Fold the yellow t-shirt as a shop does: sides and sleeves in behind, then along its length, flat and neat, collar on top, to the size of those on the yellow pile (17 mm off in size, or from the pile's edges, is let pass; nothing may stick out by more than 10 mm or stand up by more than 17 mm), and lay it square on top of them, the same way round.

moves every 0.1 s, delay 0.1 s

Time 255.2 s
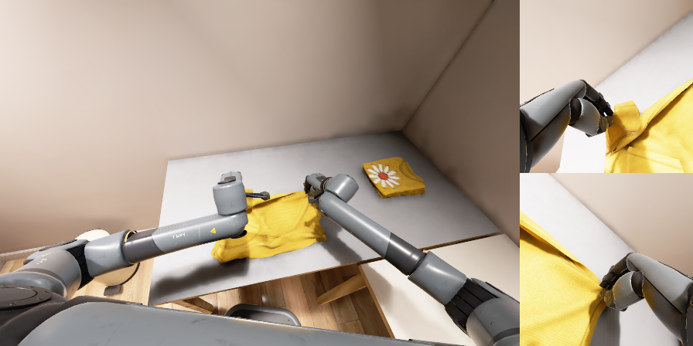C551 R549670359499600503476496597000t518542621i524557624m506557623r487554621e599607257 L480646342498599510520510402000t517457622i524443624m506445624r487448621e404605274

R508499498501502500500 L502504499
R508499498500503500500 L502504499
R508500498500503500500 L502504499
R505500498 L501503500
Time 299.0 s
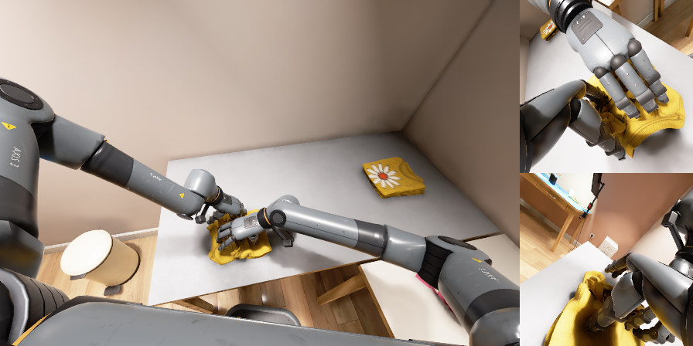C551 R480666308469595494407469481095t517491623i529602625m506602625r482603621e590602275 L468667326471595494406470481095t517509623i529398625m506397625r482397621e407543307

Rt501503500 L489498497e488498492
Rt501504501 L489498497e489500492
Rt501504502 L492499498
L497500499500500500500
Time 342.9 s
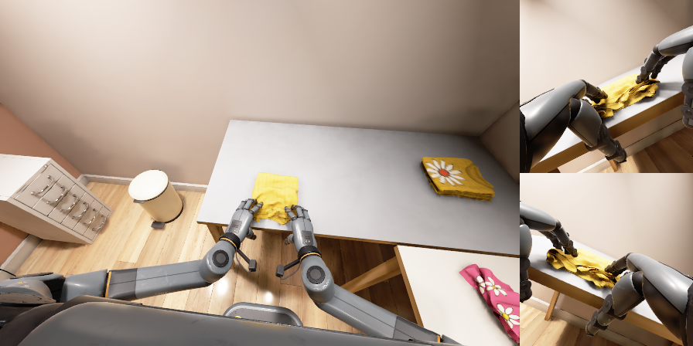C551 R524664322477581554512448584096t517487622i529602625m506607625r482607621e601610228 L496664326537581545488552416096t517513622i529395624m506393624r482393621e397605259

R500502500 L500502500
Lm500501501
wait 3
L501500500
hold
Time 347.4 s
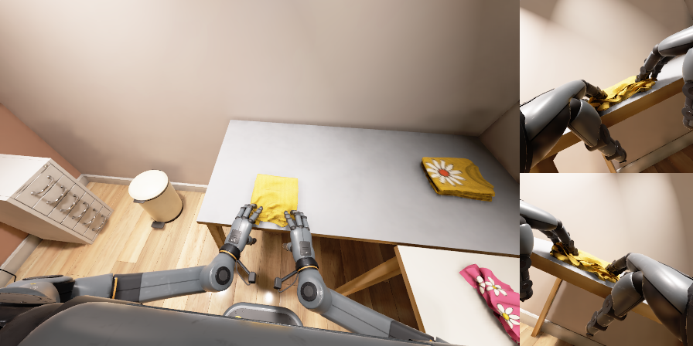C551 R523668319479572566511435575096t517487622i529605624m506607625r482607621e599612228 L496668323539572557489565425096t517513622i529395624m506392624r482393621e399607258

R499504495507499499500i500499500 L499504495508500499500
R499504495508499499500 L499505495508500499500
R499504495509500499500 L500505495508500499500
R499505494509500499500 L499505495508500499500
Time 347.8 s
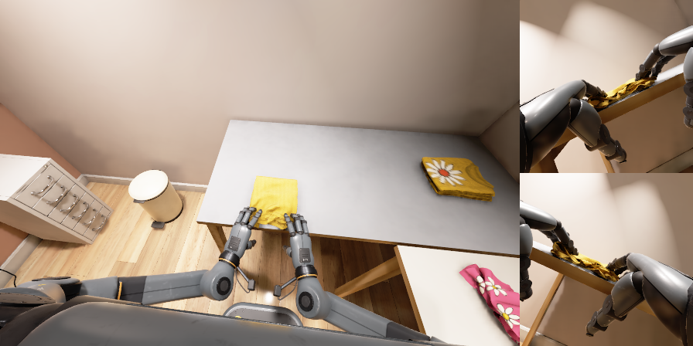C551 R523669317480564574510426567096t517487622i529606623m506607625r482607621e598613229 L496670321540564566490574433096t517513622i529395624m506393625r482393621e401609258

R499505494508500499500 L499505494508500498500
R499504495508500499500 L499505494508500498500
R499504495508500498500 L500504495508500499500
R499504495508500498500 L500504496508500499500
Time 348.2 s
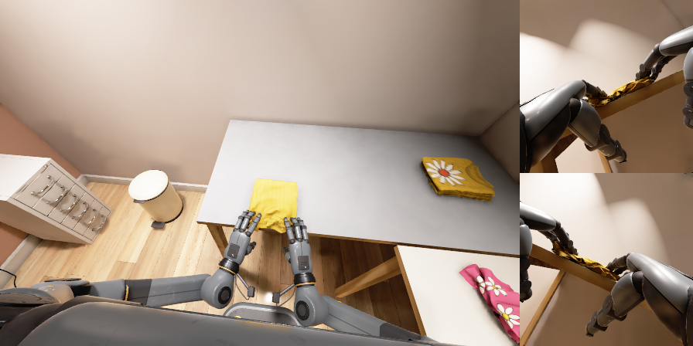C551 R523671315481554582508418557096t517487622i529606623m506607625r482607621e595615230 L495671319541554573492582443096t517513622i529395624m506393625r482393621e404612258

R499503495507500499500 L499504496507500499500i500498499
R500503496506500499500 L499503496506500500500
R499502497505500499500 L500503496505500500500
R499502498504500500500 L500502497504500499500m500503500
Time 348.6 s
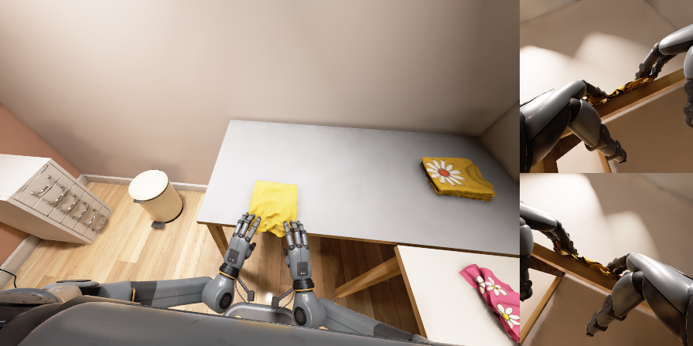C551 R522672313482546587507412548096t517487622i529606623m506607625r482607621e592616231 L495672317542546578493588452096t517513622i529396624m506393625r482393621e408614258

R500502498504500500500 L500502498504500499500
R500502498504500499500i500499500 L499502498503500500500i500496498
R499502498503500499500 L500502498503500500500
R500501499502500500500i500498501 L500502498502500500500i500495498
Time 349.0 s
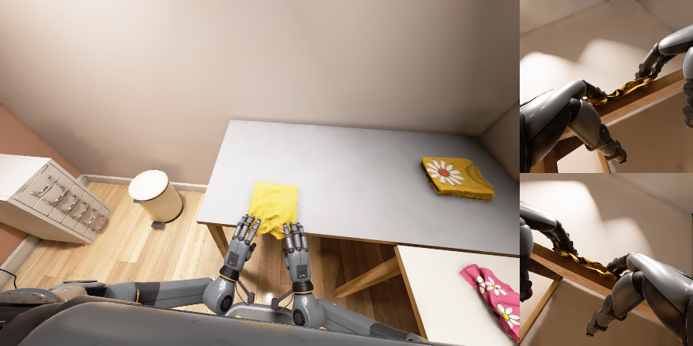C551 R522673313482541590506410542096t517487622i529606623m506607625r482607621e590618232 L495673316542541581494590457096t517513622i529396624m506394624r482393621e410615258

R500501499502500500500i500496501 L500501499502500499500
Ri499494502 Lm500502501
Ri499494502 Li500497499
Ri499494502 Li500499500m500502501
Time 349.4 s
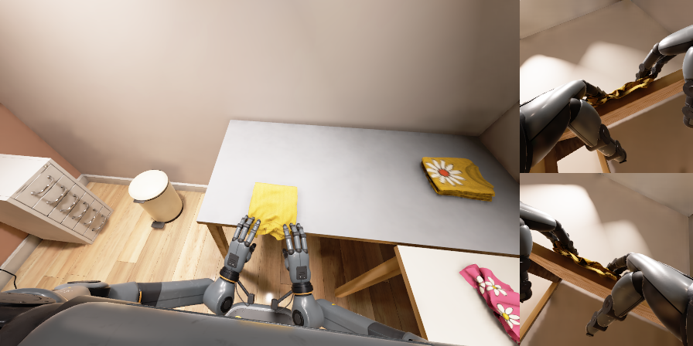C551 R522673312482539591506409540096t517487622i529603624m506607625r482607621e589618233 L495673316543539582495591460096t517513622i529394623m506393624r482393621e411616258

hold
Ri499494501 Li500501500
hold
Lm500502500
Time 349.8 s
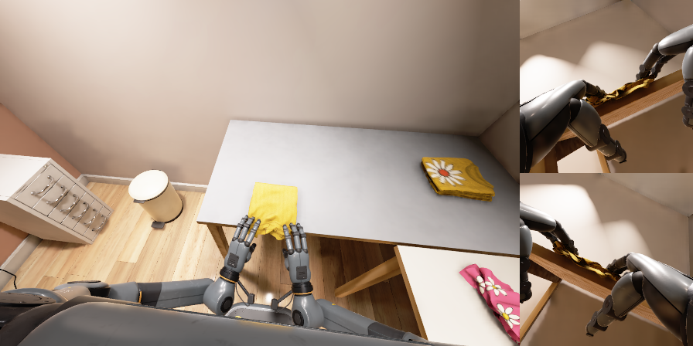C551 R522673313482539591506409540096t517487622i529601625m506607625r482607621e589618233 L495673316543539582495591460096t517513622i529394623m506393625r482393621e411616258

Ri499494501
hold
Ri499493502
Ri499492502
Ri499491502
R500501500i499491502
Ri499491502
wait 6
Lm500501500
hold
hold
hold
Lm500502501
hold
hold
hold
hold
R500501500t500502500i499492502m500498500r500498500 L500499500t500497501i500504501m500506500r500503500
R500500500498500500500t500503501i500498501m500499500r501493500 L500498500499500500500t500496502i500505502m500508500r500504500
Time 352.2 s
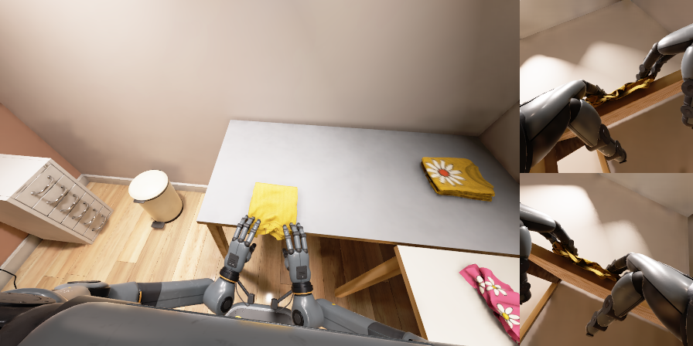C551 R522672313482538591506408540096t517487622i528599625m506607625r482607621e589618233 L495673316543539582495591460096t517513622i529393623m506393625r482393621e411616258

R500499500t500508502i500497500m500498500r501492500 L500498500
R500498500t500505501i500503499m500498500r500499500 L500498500499500501500t500496501i500504501m500504500
R500498500498500500500m500495500r500499500 L500497500498500501500t500496501i500502501m500501500r500505500
R500498500t500502500m500495500r500498500 L499497500t500492502i500504501m500502500r501507500
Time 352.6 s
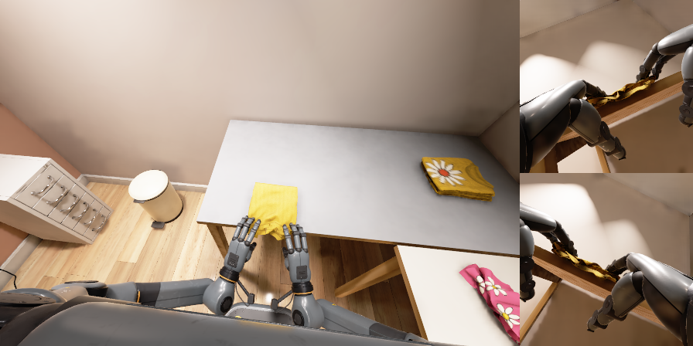C551 R522672312482539590507409541092t517494624i528599625m506605625r483600621e589618232 L495672316542540581494591459094t517509623i529398625m506397624r482397621e410615258

R500497500i500501500m500495500 L500497499t500497500i500503500m500505500r500503500
R500497500499500500500t500503500i500498500m500501500r500496500 L500497500499500500500t500496501i500502500m500502500r500503500
R500497500t500508501i500494501m500499500r500497500 L500498500t500502499i500499499m500502500
R500497500499500500500t499505500i500495500m500495500r500496500 L500498500499500500500t500498499i500503499m500505500r500504500
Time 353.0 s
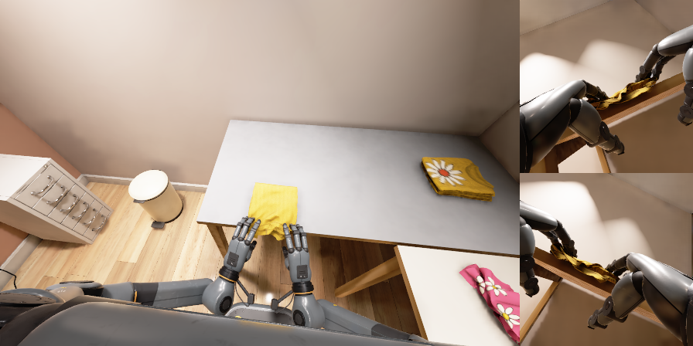C551 R522671312482542589507410543089t517496624i529602625m506600625r483598621e591617232 L495670316542542581494590457085t517503624i528402625m506400624r483402621e409614257

R500497501499500500500i500496500m500495500r500496500 L500497500499500500500i500504500r500504500
R500497500499500500500t500502499i500497499m500495500r500495500 L500497500499500500500t500497499i500505500m500505500r500504500
R500497500499500500500t500502500i500496500m500495500 L500497500499500500500t499496500i499505500m500505500r500504500
R500497500499500500500t500504500i500496500m500495500r500496500 L500497500499500500500t499494500i500505500m500505500r500504500
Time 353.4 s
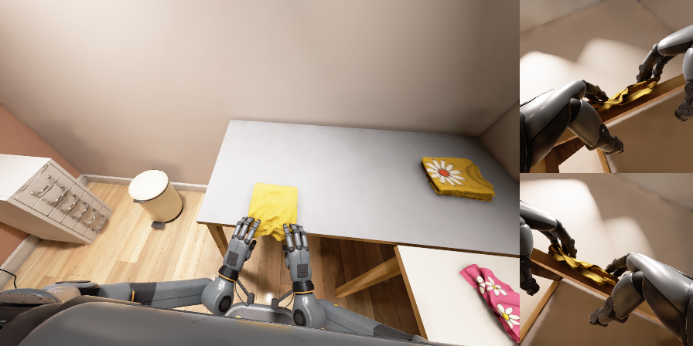C551 R522669312482543589506411545078t517501624i528595625m506596625r483593621e592616231 L495669316542543580494589455080t517501623i528405625m506404624r483407621e407614257

R501497500499500500500i500495500m500495500r500497500 L500497500499500500500i500505500m500505500r500504500
R500497500t500504500m500495500r500495500 L500498500499500500500t500495500i499505500m500505500r500504500
R500497500499500501500t500503500i500496500m500495500 L500497500499500500500i500505500m500505500r500504500
R500497500t500504500i500495500m500495500r500495500 L500497500499500500500t500495500i500505500m500505500r500505500
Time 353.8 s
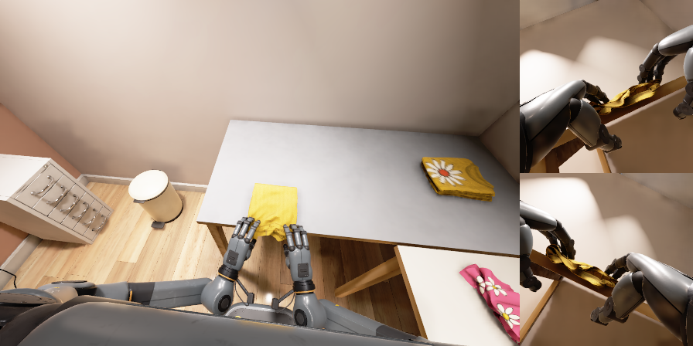C551 R522668312482544588506411546068t517505624i528590625m506590625r484588621e593616231 L495668316542544579494589454068t516495623i527411625m506409624r484412621e406613257

R500498500499500500500t500504500i500495500m500496500 L500497500499500500500m500505500
R500498500499500500500t500504500i500495500m500495500r500496500 L500497500499500500500t500495500i500505500m500505500r500504500
R500497500499500500500t500504500i500495500m500496500 L500498500498500500500m500505500r500503500
R500497501499500500500i500498500m500499500r500495500 L500498500t500496500i500505500m500505500r500505500
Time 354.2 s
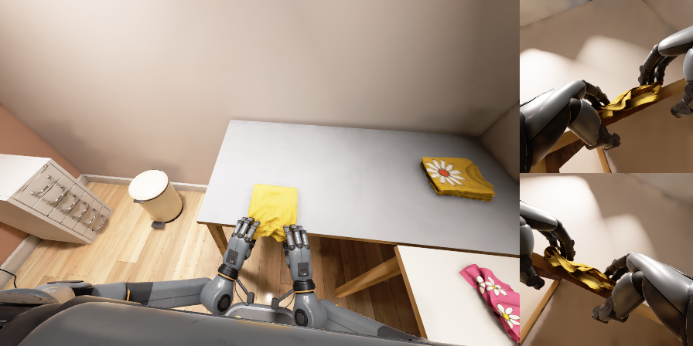C551 R522667312482545587507412547059t517510624i527585625m506584625r484583621e594615230 L495667316542545579493588453059t517490623i527416625m506414624r484416621e405612257

R500497501498500500500t500501500i500498500m500498500r500498500 L500497500t500496500m500505500
R500497500t500504500i500495500m500495500r500495500 L500497500499500501500t500496500i500505500m500505500r500505500
R500497500 L500497500t500496500m500505500
R500497500499500500500t500504500i500495500m500495500r500495500 L500497500499500500500t500496500i500505500m500505500r500504500
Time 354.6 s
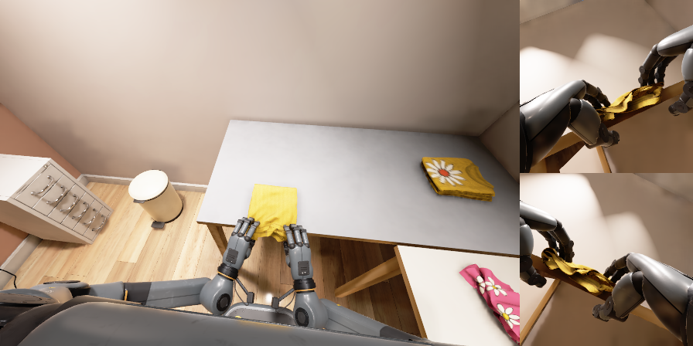C551 R522666312482547586507413549052t517512624i527581625m506581625r484580621e595614230 L495666316542547578493587451049t517486623i526421625m506419625r485421621e404612257

R500497500t500504500i500495500m500496500 L500498501t500496500m500505500
R501498500499500501500t500504500i500495500m500495500r500496500 L500498501499500500500t500499500i500502500m500501500r500505500
R501498501t500504500i500495500m500496500 L500497501499500500500t500493499i500504499m500502499r500505500
R500497501499500500500t500504500i500495500m500495500r500495500 L500497500499500500500t500497500i500505500m500505500r500505500
